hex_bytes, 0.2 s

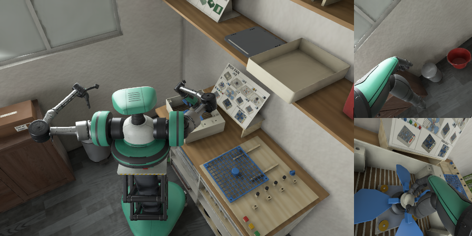R 113 1381 1356, -1 100 0, 98 1 -18, 31, tips 14 24 124, 25 69 125, 6 71 125, -9 40 60, -21 40 55. L -612 1176 1212, 0 100 0, 42 0 -91, 96, tips 15 12 123, 21 -106 124, 4 -106 125, -13 -107 122, -28 -104 102. Base. Camera 2271, 0 74 67, 100 1 0

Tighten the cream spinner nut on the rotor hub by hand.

7FB7FB7FF8008062FE99D8007ED8007F981A80080080080080180080D8047FA80C800800800800800800000800800800800800800800800800800800800800800800800800800
